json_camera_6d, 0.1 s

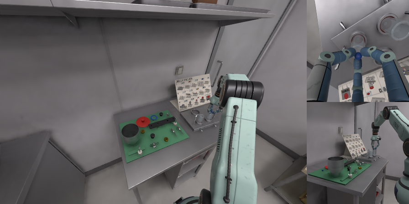R 456 75 797, 1 80 60, -76 -39 53, 13, tips 0 -13 146, 13 7 146, -13 7 146. Base. Camera 665, 0 -80 -60
{"arm": {"position": [0.456, 0.075, 0.797], "rotation": [-0.655, 0.456, -0.602, -0.755, -0.390, 0.527], "gripper": 0.013, "thumb": [0.000, -0.013, 0.146], "index": [0.013, 0.007, 0.146], "middle": [-0.013, 0.007, 0.146]}, "base": [0.000, 0.000, 0.000]}

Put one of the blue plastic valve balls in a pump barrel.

{"arm": {"position": [0.456, 0.075, 0.797], "rotation": [-0.655, 0.456, -0.602, -0.755, -0.390, 0.527], "gripper": 0.022, "thumb": [0.000, -0.020, 0.146], "index": [0.018, 0.010, 0.146], "middle": [-0.019, 0.010, 0.146]}, "base": [0.000, 0.000, 0.000]}
